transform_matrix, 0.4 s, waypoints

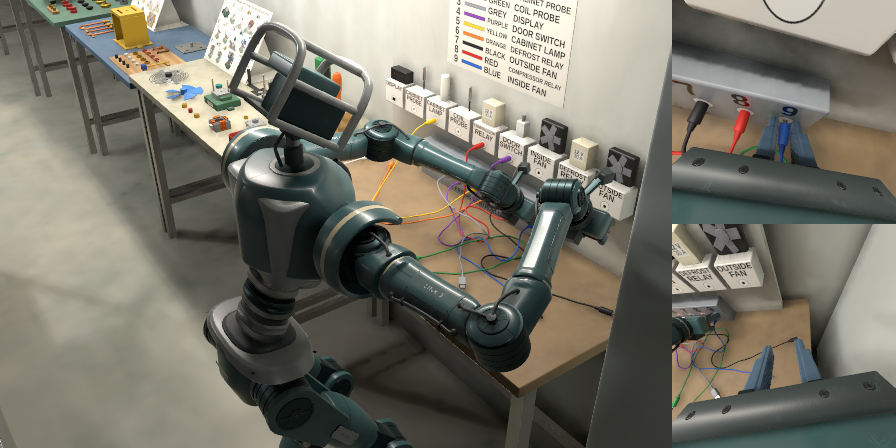R 475 -379 249, 69 15 -71, 22 -98 1, 30. L 649 -76 70, 72 1 -70, 1 -100 0, 18. Base. Camera -543 -1132 1021, 43 73 -53, 85 -52 -4
right matrix: 0.694 0.215 0.687 0.475 0.157 -0.977 0.148 -0.379 0.703 0.005 -0.711 0.249; gripper: 0.030
left matrix: 0.696 0.013 0.718 0.649 0.007 -1.000 0.012 -0.076 0.718 -0.004 -0.696 0.070; gripper: 0.018
base: 0.000 0.000 0.000

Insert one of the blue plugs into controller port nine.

right matrix: 0.696 0.212 0.686 0.475 0.154 -0.977 0.147 -0.380 0.702 0.003 -0.712 0.248
left matrix: 0.691 0.008 0.723 0.643 0.007 -1.000 0.005 -0.077 0.723 0.002 -0.691 0.070
